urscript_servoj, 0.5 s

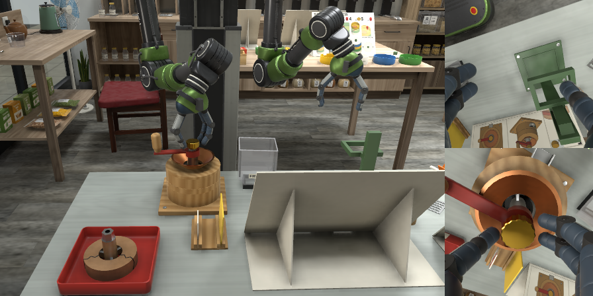R joints -33 7 109 -43 -110 -106, 459 -56 923, 0 0 -100, -53 85 0, 42, tips 0 -30 145, 12 29 147, -12 29 147. L joints 21 -7 139 -28 -101 -147, 364 381 999, 0 -1 -100, 40 92 -1, 92, tips 0 55 146, 12 -54 147, -12 -54 147. Torso joints 656. Base. Camera 1419 -36 1356, -90 6 -43, 6 100 1
servoj([-0.5814, 0.1201, 1.9068, -0.7524, -1.9276, -1.8556]) # right
rq_move(171) # right
set_thumb([0.000, -0.030, 0.145]) # right
set_index([0.012, 0.029, 0.147]) # right
set_middle([-0.012, 0.029, 0.147]) # right
servoj([0.3641, -0.1182, 2.4275, -0.4804, -1.7598, -2.5713]) # left
rq_move(70) # left
set_thumb([0.000, 0.055, 0.146]) # left
set_index([0.012, -0.054, 0.147]) # left
set_middle([-0.012, -0.054, 0.147]) # left
set_torso([0.656])
set_base([0.000, 0.000, 0.0000])

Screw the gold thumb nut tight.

servoj([-0.5175, -0.0139, 2.0629, -0.4111, -1.4792, -2.5511]) # right
set_index([0.012, 0.028, 0.146]) # right
rq_move(69) # left
set_thumb([0.000, 0.054, 0.146]) # left
set_base([0.000, 0.000, -0.0002])
